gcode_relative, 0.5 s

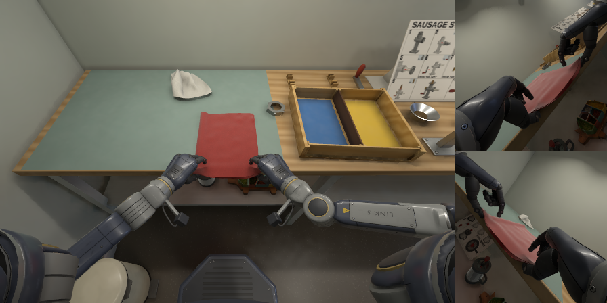R 422 -89 879, 50 33 -80, 67 44 60, 16, tips 15 24 124, 15 68 125, 6 43 74, -10 40 66, -22 39 59. L 422 88 881, 51 -33 -80, -67 44 -60, 17, tips 15 -24 124, 15 -69 125, 6 -43 74, -10 -40 66, -21 -39 60. Base. Head 0 55. Camera 104 0 1430, 57 0 -82, 0 -100 0

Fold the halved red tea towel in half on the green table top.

T1 G91 G1 X-6.2 Y-3.3 Z-4.5 A0.0 B0.0 C0.0 S7.8
T1 M100 (thumb) 0.4 4.4 -0.3
T1 M100 (index) 0.4 -7.2 -0.2
T1 M100 (middle) -0.1 -0.2 -0.2
T1 M100 (ring) 0.0 0.0 0.2
T1 M100 (little) 0.5 0.0 0.9
T2 G91 G1 X-5.9 Y3.8 Z-3.6 A0.0 B0.0 C0.0 S5.7
T2 M100 (thumb) -0.1 -9.4 -0.4
T2 M100 (index) 0.2 9.4 -0.2
T2 M100 (middle) 0.2 0.1 1.1
T2 M100 (ring) -1.1 0.0 0.3
T2 M100 (little) -0.1 0.1 -1.1
